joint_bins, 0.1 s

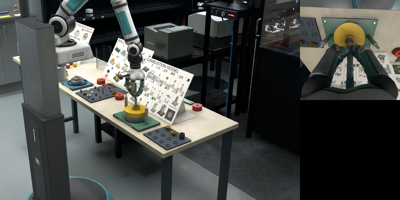R joints 53 35 125 0 19 -90, 306 -324 1014, 0 0 -100, 80 60 0, 10, tips 0 -12 147, 12 -4 148, 8 11 147, -8 11 148, -12 -4 147. Torso joints 902. Base. Camera -909 -1968 1855, 57 72 -40, 78 -62 1

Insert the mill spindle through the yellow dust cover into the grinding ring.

128 123 129 128 131 128 16 128 127 128 129 127 128 128 128 128 128 128 128 127 127 128 128 128 128 128
